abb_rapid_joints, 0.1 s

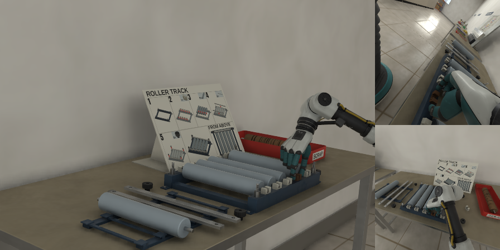R joints 9 22 109 56 -94 -50, 418 -232 57, 0 0 -100, 40 92 0, 24, tips 15 19 124, 15 74 125, 6 43 74, -10 40 66, -21 39 60. Torso joints 428. Base. Camera 348 1508 532, 24 -95 -19, -97 -25 5
MoveAbsJ [8.8,22.5,109.0,55.9,-94.0,-50.2], vmax, fine, tool0;
g_MoveTo 24.4;
Set_thumb [15.0,19.5,124.0];
Set_index [15.1,74.5,125.4];
Set_middle [6.0,43.3,74.1];
Set_ring [-9.8,40.2,66.1];
Set_little [-21.2,38.8,59.8];
Set_torso [428.0];
Set_base [0.0,0.0,0.0];

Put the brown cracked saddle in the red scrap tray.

g_MoveTo 17.0;
Set_thumb [14.9,24.4,124.0];
Set_index [15.1,69.6,125.3];
Set_middle [6.0,43.4,73.6];
Set_ring [-9.6,40.2,66.4];
Set_little [-21.0,38.8,59.9];
